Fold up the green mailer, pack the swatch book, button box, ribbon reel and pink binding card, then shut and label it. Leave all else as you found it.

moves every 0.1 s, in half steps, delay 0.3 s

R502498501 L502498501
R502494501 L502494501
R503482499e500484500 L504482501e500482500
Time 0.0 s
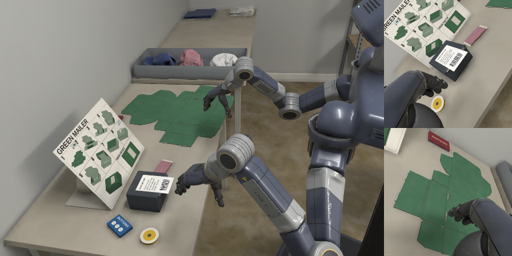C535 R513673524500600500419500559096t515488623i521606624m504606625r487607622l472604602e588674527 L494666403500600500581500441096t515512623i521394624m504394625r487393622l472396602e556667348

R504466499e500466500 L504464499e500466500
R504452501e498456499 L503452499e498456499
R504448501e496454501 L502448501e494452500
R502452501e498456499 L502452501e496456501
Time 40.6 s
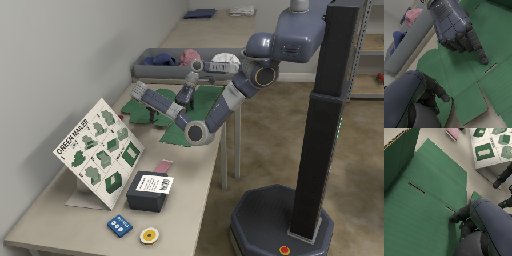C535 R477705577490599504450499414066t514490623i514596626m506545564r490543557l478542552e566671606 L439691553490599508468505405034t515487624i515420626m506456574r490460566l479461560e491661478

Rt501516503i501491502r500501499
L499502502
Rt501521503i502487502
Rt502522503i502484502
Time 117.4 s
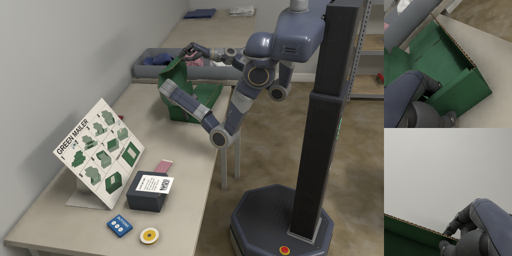C535 R476643608413545478452414517000t516542622i516561625m506545562r489544556l478542551e591685590 L478700561500600501461501408003t516455621i521437625m504437624r487437621l473437608e517681492

R524494561t499478502i499514500m500500507r500499504l501498506 L503508492
R532498574m500500506r500500502l500500503 L503508486
R535498571500498500500t500495500m500500505r500500502l500500503 L503508478496498499500
R529506552502498494500r500500502 L499508470
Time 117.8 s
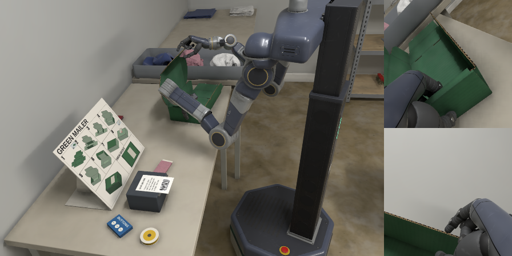C535 R480639617421556476439424523030t515517625i515579625m506544570r490541560l478540556e586683597 L478700560500600501461501408003t516455621i520436625m504437625r487437621l473437608e517681492

R523518533503498486500m500500502r500500502 L498510463498498499500
R514528509503498480500r500500502l501500501 L498510455498496499500
R510536489502500475500t500499500r500500502 L500508449
R506538475501500471500r500500502 L499508447498498499500
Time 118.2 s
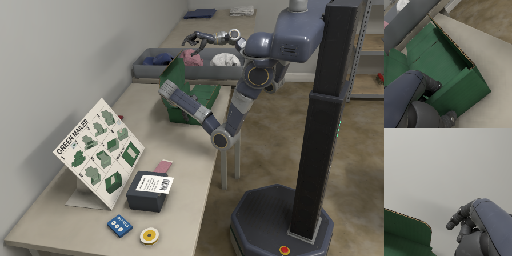C535 R485641628424560475435427521033t515514625i515580625m506544574r490541563l478540558e587681601 L478700555500600501462501407003t516455621i520436625m504437625r487438621l473437608e519682490

R506540470503498467500r500500502l500499501 L500510445498498499500
R505542466503498465500 L500508439498496499500
R506544462505498466500r500499501 L501506435
R505544460505496468500 L501506435498496499500
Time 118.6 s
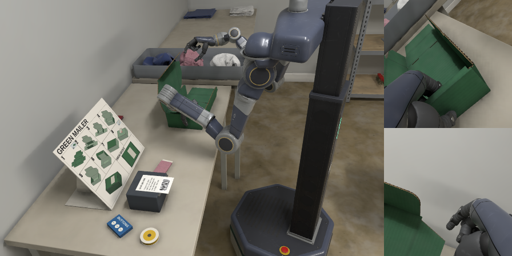C535 R488650624439576476421443520034t515513625i515580625m506544574r490541565l479540559e586681603 L477700544500600501464501407003t517454621i520436625m504437625r487438621l473437608e523683487

R505544460503498467500 L499506434
R503544459505498468500 L499504434496498499500
R499540458505496468500 L498504436496496499500
R493526451503496480500 L499504434498496499500e510502484
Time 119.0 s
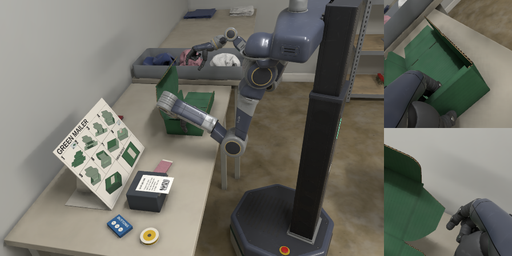C535 R490661615461589477408464517034t515513625i515580625m506544574r490540566l478539559e584680604 L477700531500600501467501406003t517454621i520436625m504437625r487439621l473437608e527685485

R489510444 L499504434e506498468
R490500442500496500500 L500502437498498499500e505496455
R489496446500496500500 L501502441498496499500e503496453
R488498449 L501504448498496499500e504496457
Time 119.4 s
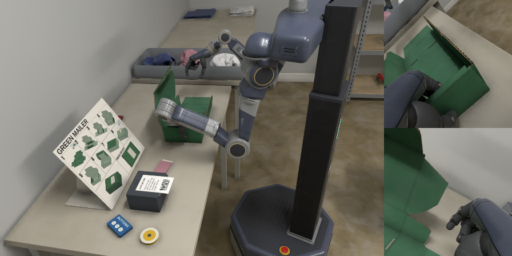C535 R488668603475594478403478514034t515513625i515580625m506544574r490540566l478539559e581679603 L476700515500600501470500405003t517455621i520436625m504437625r487439621l473437608e529685480

R489500452500498500500 L500504451e504494463
R491502457 L498504457500498500500e502492469
R495502465500498500500 L498504463e501494473
R497500472 L499504470498498499500e501496479
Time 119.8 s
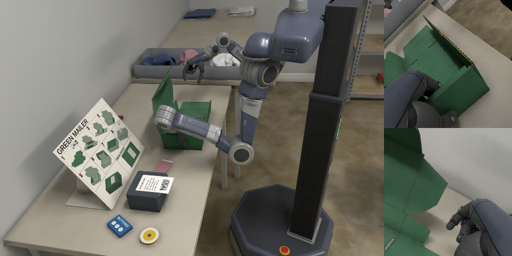C535 R486668592476595478403479512034t515513625i515580625m506544574r490540566l478539559e579679602 L475700504500600500472500404003t517455621i520436625m504437625r487439620l473437608e530684471

R496500480500498500500 L499504477e501496484
R496500486 L499502483e500496487
R499500491 L499502489e499496491
R501498496
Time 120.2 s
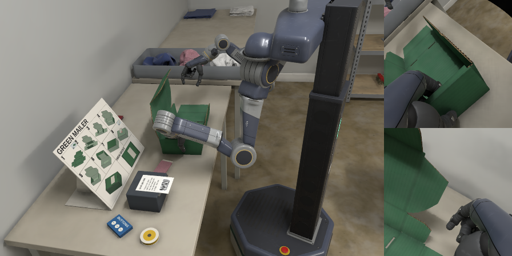C535 R485668587477595478403479511034t515513625i515580625m506544574r490540566l478539559e578679600 L475700498500600500473500404003t517455621i520436625m504437625r487439620l473437608e531683466

hold
hold
L501502498t500480490i500517495m500507498r500501500
Lt500492496i500506498m500503499
Lt500501500i500499500m500499500r500499500l500499500
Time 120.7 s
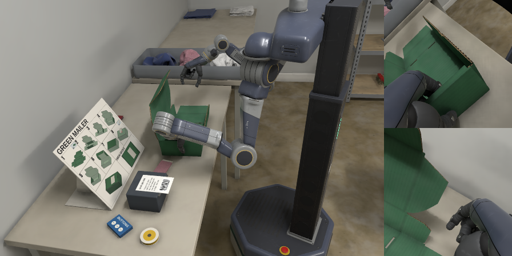C535 R484668586477595477403479511034t515513625i515580625m506544574r490540566l478539559e577679600 L475700497500600500473500404003t517455621i520436625m504437625r487439620l473437608e531682465

L503502499t500502500i500498500m500498500r500498500l500498500
Lt500503500i500497500m500497500r500497500l500496500
Lt500504500i500497500m500496500r500496500l500495500
Lt499519502i500489500m500489500r500489500l500489501
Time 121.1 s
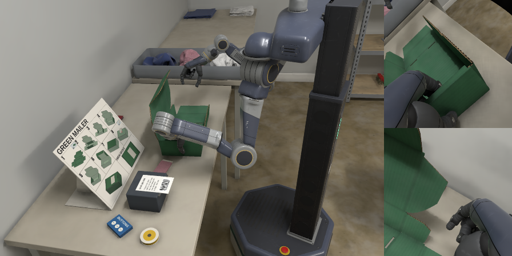C535 R484668586477595477403479511034t515513625i515580625m506544574r490540566l478539559e577679600 L475700497500600500473500404007t517456622i520433625m504435625r487437621l473436608e531682465

Lt499521502m500490500r500490501l500490501
Lt499517502i500495500m500495500
Lt499508501i500501500l500497500
Lt499504501r500499500
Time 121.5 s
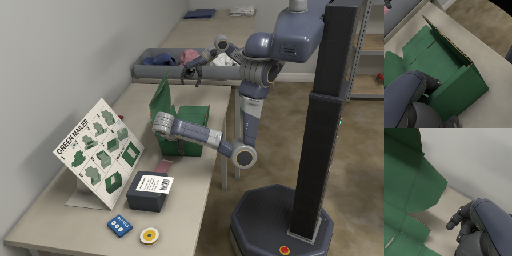C535 R484668586477595477403479511034t515513625i515580625m506544574r490540566l478539559e577679600 L475701497500600500473500404033t516472623i520424626m504425625r487427621l473425609e531682465

hold
L502498501500498500500
L502490507500486500500e504502499
L503480516500476500500e512502496
L504462514500482500500e499492478
